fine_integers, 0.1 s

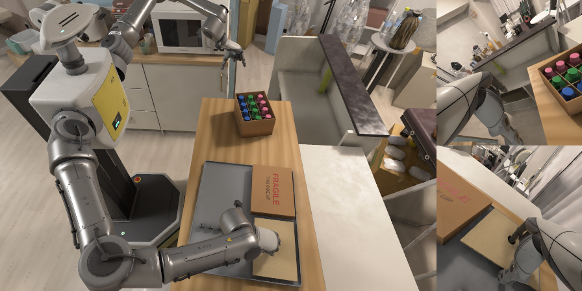R 688 -424 29, 0 0 -100, 99 -11 0, 45, tips 12 9 134, 16 93 136, 6 47 80, -11 43 72. L 594 418 202, 1 0 -100, -96 -29 -1, 73, tips 9 10 133, 16 -111 135, 7 -47 80, -11 -43 71. Base. Camera 538 -669 900, -2 62 -78, 100 2 0
68772,-42372,2856,-23365,-20982,1,4540,1171,856,13384,1618,9305,13551,650,4726,8046,-1062,4323,7151,59366,41840,20183,-25203,18670,-41,7314,877,999,13290,1590,-11132,13450,691,-4739,8016,-1067,-4342,7136,0,0,0

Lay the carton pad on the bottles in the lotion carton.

68776,-42387,2872,-23367,-20983,1,3905,1271,1256,13384,1618,8813,13551,651,4726,8056,-1064,4320,7157,59382,41828,20176,-25204,18670,-40,7320,830,1013,13280,1591,-11232,13443,687,-4714,7958,-1065,-4342,7145,5,8,3
